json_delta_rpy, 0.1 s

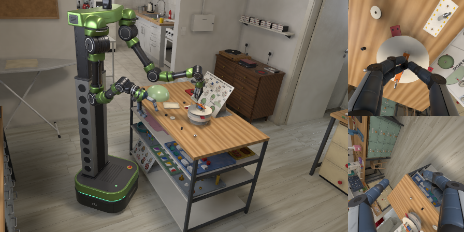R 505 -361 325, 62 -12 -78, -78 -1 -62, 72, tips 0 -45 145, 12 44 147, -12 44 147. L 667 293 194, -2 -5 -100, 38 92 -6, 5, tips 0 11 145, 12 -10 146, -12 -12 146. Base. Camera 1010 -1755 1093, -22 86 -47, 95 29 9

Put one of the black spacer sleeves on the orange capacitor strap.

{"right": {"grip": 0.58}, "left": {"grip": 0.00}}
